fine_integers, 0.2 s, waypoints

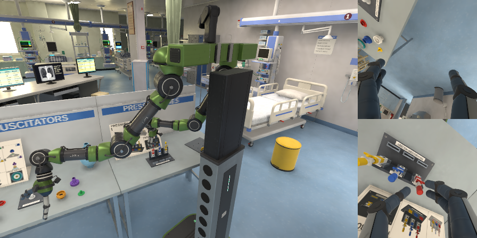R 510 22 912, -2 6 -100, -37 93 6, 29, tips 0 -22 145, 12 23 146, -12 25 146. L 320 820 986, 18 44 -88, -89 -30 -34, 126, tips 0 75 145, 12 -73 147, -12 -73 147. Base. Camera -603 794 1717, 67 -63 -39, -68 -73 2
50993,2232,91175,5976,-30740,-997,2925,0,-2234,14511,1151,2339,14632,-1151,2463,14633,31996,82003,98648,-21967,14813,1336,12610,0,7518,14543,1151,-7300,14660,-1152,-7300,14660,0,0,0

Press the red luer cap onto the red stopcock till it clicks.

50998,2236,91185,5905,-30719,-1224,3428,0,-2591,14583,1151,2539,14632,-1152,2539,14634,31972,82005,98647,-21966,14813,1334,12610,0,7520,14542,1152,-7310,14652,-1151,-7310,14652,43,29,0
